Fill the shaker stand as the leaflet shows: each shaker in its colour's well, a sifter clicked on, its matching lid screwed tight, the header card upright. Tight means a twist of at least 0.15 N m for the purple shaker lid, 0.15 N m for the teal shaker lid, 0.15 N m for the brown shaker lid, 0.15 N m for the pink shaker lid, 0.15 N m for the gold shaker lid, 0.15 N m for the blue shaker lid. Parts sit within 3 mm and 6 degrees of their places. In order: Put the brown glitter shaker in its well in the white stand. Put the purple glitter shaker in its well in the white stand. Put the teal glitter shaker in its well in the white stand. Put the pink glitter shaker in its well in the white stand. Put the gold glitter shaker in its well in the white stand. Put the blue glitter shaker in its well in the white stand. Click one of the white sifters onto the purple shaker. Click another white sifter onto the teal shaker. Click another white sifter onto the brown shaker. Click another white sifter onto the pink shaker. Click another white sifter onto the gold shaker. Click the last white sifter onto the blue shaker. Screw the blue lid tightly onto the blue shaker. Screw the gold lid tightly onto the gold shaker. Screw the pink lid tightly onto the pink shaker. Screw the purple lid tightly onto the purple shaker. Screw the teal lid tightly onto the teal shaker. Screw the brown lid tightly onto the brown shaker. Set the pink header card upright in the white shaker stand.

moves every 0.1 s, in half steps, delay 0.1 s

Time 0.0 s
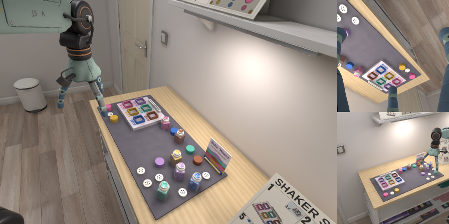C536 R445585374500600500423500563142t500418647i571541647m429541647e424516290

hold
R500494500
R501478502e500480500
R501460502e498460501
R503450503502500499500e497448499
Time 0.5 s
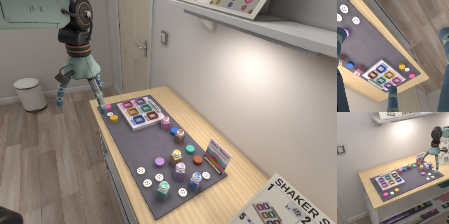C536 R445581374500600500423500563142t500418647i571541647m429541647e424515290

R503450503e497450499
R500454500e498452501
R497468499e499454503
R497486499498500501500e500464504
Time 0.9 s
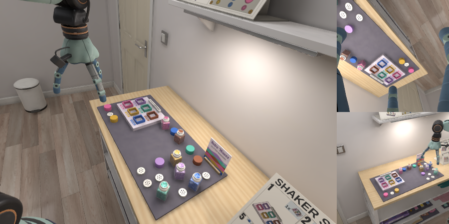C536 R446571374500600501423500563142t500418647i571541647m429541647e424504290

R499500498
hold
hold
hold
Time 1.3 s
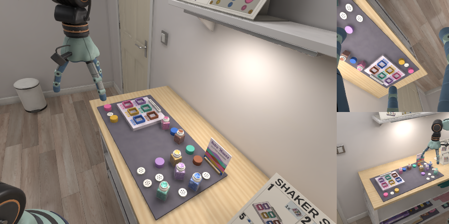C536 R445570374500600500423500563142t500418647i571541647m429541647e424499290

hold
B502502498
B505506493
B509512487
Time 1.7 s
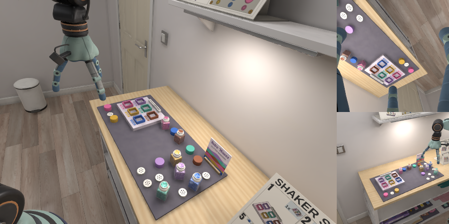C536 R446570374500600500423500564142t500418647i571541647m429541647e424499290

B514519480
B519524474
B523528469
B525531466
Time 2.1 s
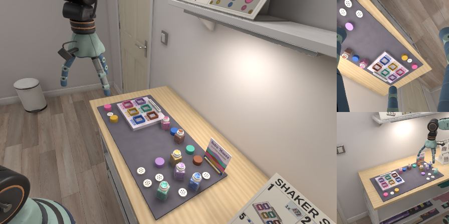C536 R448570383500600500427500568142t500418647i571541647m429541647e422499299

B526533464
B527534462
B527534462
B526532464
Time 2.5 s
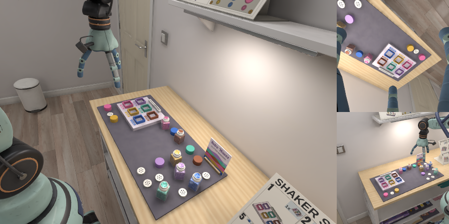C536 R455570398500600500435500576142t500418647i571541647m429541647e419499317

B524530467
B521527471
B517522476
B513517481
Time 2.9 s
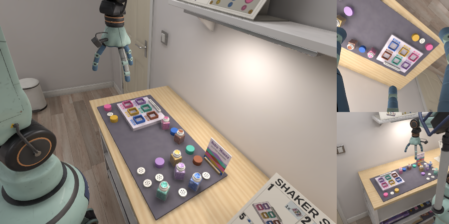C536 R462570410500600500443500582142t500418647i571541647m429541647e418499334

B509511487
B504505494
hold
hold
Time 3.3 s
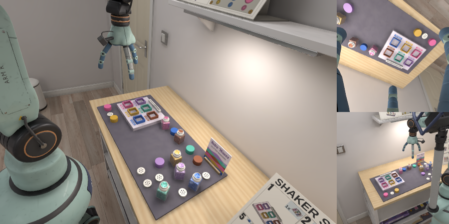C536 R465570414500600500446500584142t500418647i571541647m429541647e419499340

hold
hold
hold
hold
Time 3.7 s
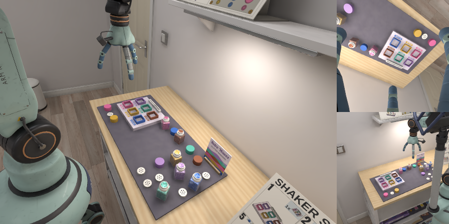C536 R465570414500600500445500584142t500418647i571541647m429541647e419499340

hold
R500526500500498500500t500509500i492495500m508495500
R502558499t500512500i490494500m510494500
R511588500500496500500t500511500i491495500m509495500
R523606499500494500500t500508499i491495499m509495499
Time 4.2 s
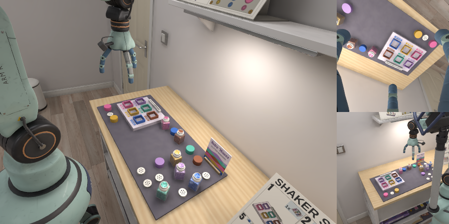C536 R465576413500600500445500583131t500426647i564537647m436537647e419499341

R540608497500492500500t500506500i491495500m509495500
R557600496500492500500t500505500i491495500m509495500
R573582498502492499500t500506500i490494500m510494500
R587568501501492497500t500507500i490494500m510494500
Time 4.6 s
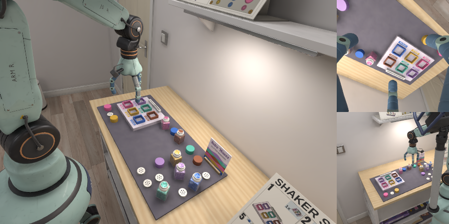C536 R473599413499600500440500580109t500435647i553531647m447531647e426500350

R597564504501492497500t500508500i490494500m510494500
R599564505499490498500t500508500i490494500m510494500
R600564507499490498500t500508500i490494500m510494500
R600564507501492497500t500508500i496498500m504498500
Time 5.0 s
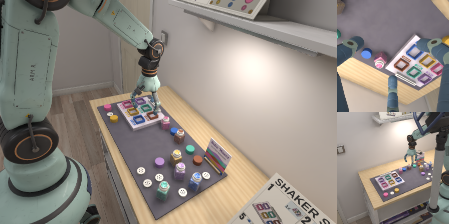C536 R493613414499600500435499576084t500445647i541524647m459524647e440505362

R599566505501492497500t500508500i496498500m504498500
R598566503501492497500t500511500
R597566506501492497500t500505499i490494498m510494498
R592562508501494497500t500504500i498499500m502499500
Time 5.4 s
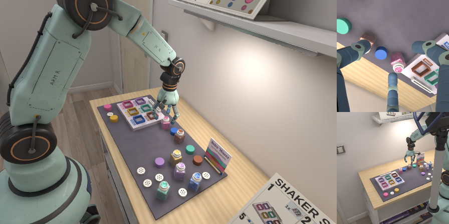C536 R514628415499600500430499572068t500455647i535520647m465520647e458515372

R578552505501496497500t500507499i492496498m508496498
R561538501501496497500t500503500i503502500m497502500
R534520499
R511506500i505503501m495503501
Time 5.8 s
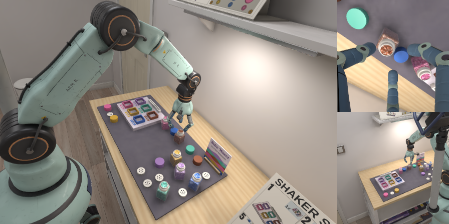C536 R531639416499600500428499569054t500463646i529517646m471517646e471527377

hold
R500500500499500498500
hold
hold
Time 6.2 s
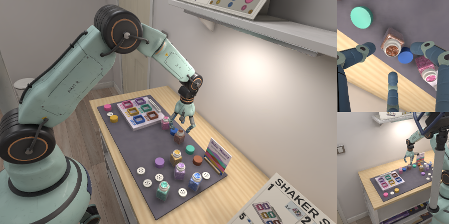C536 R532640416500600500427500569062t500461646i534520646m466520646e472528377

R501526502
R501554502
R501564502
R501554502
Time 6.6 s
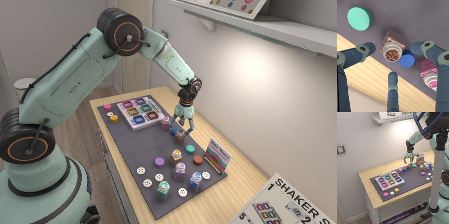C536 R532646416500600500427500569062t500461646i534520647m466520647e474530378

R500532500
hold
hold
hold
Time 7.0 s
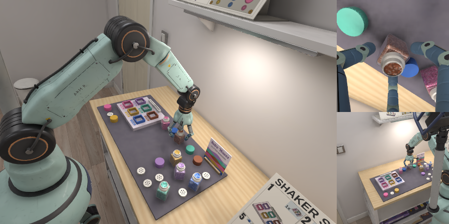C536 R532653416500600500427500569062t500461646i534520647m466520647e476534380

Rt500504500i496497500m504497500
hold
Rt500504500i496498500m504498500
Rt500504500i496498500m504498500
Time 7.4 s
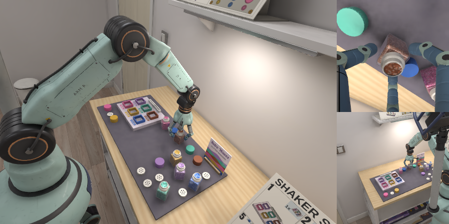C536 R532653416500600500427500569054t500465646i531517646m469517646e476534380

Rt500504500i496498500m504498500
Rt500504500i496498500m504498500
Rt500504500i499500500m501500500
Rt500504501i501500500m499500500
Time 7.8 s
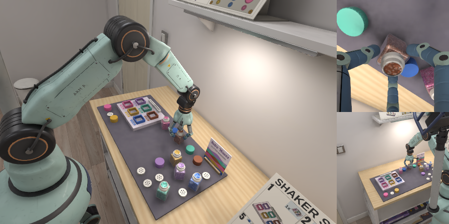C536 R532653416500600500427500569047t500470646i528516647m472516647e476534380

Rt500504501
Rt500505500
Rt500502499i496498499m505498499
Rt500504497i491495497m509495497
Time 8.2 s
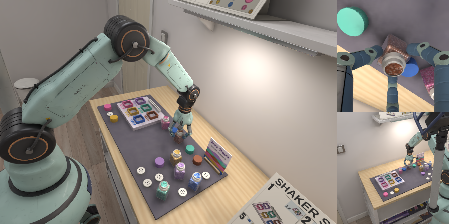C536 R532653416500600500427500569045t500474647i529516647m471516647e476534380

Rt500505498i490495497m510495497
Rt500505498i492496497m508496497
hold
hold
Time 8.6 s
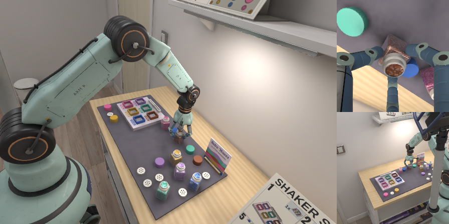C536 R532653416500600500427500569042t500475646i527515646m473515646e476534380

R502474499
R501444502
R491416515500502500500
R473404530500506500500
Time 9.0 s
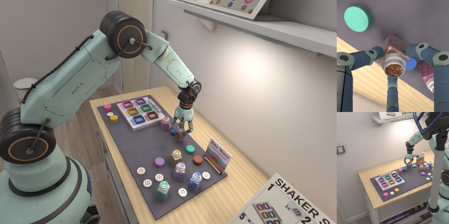C536 R532645417500600500428500569042t500475646i527515646m473515646e474531379

R453422549500510500500
R433450564500512500500
R425476576500514500500
R420488584501516502500
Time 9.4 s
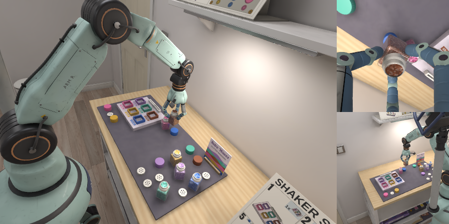C536 R521630428501600500433501574042t500475646i527515646m473515646e464523379

R420498584499516503500
R420502584501514502500
R422516584501512502500
R429530574500510500500
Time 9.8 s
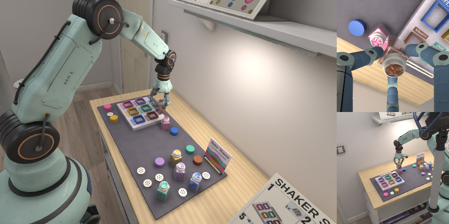C536 R503630447501600500442500581042t500475646i527515646m473515646e457523387

R450546553500508500500i493496498m507495498
R476552527
R493534509
R498510501503500501500
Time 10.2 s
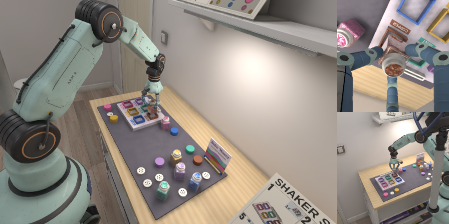C536 R494640456500600499446501584042t500475646i527514646m473514646e455528396

hold
R500500500
hold
R503504497508500499500
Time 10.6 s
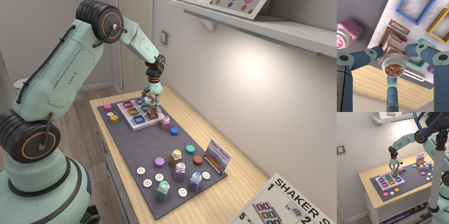C536 R494640456500600500446500584042t500475646i527514646m473514646e455529396

R503508492514498498500
R504508490517498500500
R505508491514500498500
R502508495510500498500
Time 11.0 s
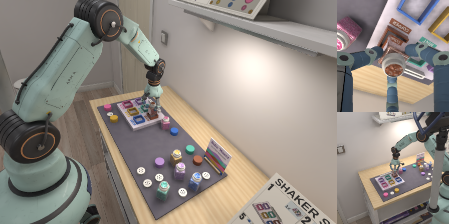C536 R495642455501599510445492583042t500475646i527514646m473514646e455526393

R500508496
R500506494
R500506494
R501508497498500501500
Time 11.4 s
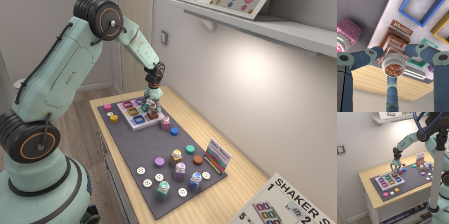C536 R495644454502599513445490583042t500475646i527514646m473514646e455526392

R503512501496500502500
R502512506492500501500
R502510506490500502500
R503510507488500503500
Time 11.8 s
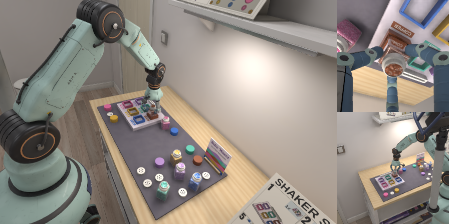C536 R495646455501600509445493583041t500475646i527514646m473514646e456527393

R503508507490500502500
R502510506492500501500
R500510504494500500500
hold
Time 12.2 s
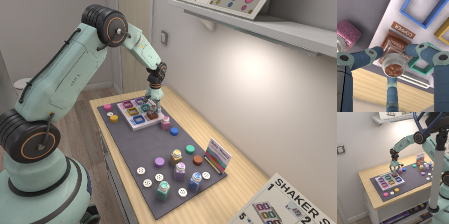C536 R495648456499600502445498584041t500475646i527514646m473514646e458531397

Rt500503499i493495498m507497498
hold
hold
R500500500
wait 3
R500500500
hold
hold
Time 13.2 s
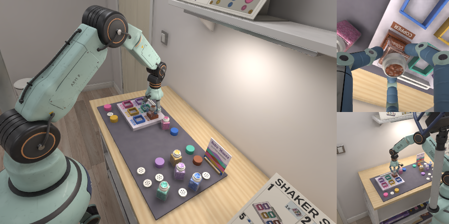C536 R495648456499600501445498584041t500475646i527513646m473514646e458532398

hold
Rt500503499i495498498m505498498
R502502499t500501500i498499500m502499500
R504504498t500499500i501501500m499501500
Rt500496500i503501500m497502500
Rt500493500i504503500m495503500
Rt500489500i508506500m493505500
Rt500491500i505505500m496504500
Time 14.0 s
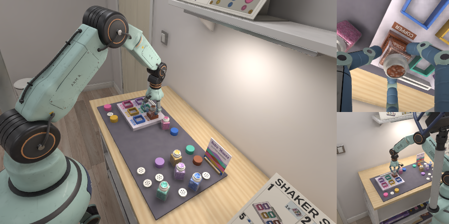C536 R496648456499600501445498584048t500471646i530515646m471515646e458532398

Rt500494500i502503500
R501494502t500497500
R501468502t500499500i499500500
R501442493500502500500t500499501
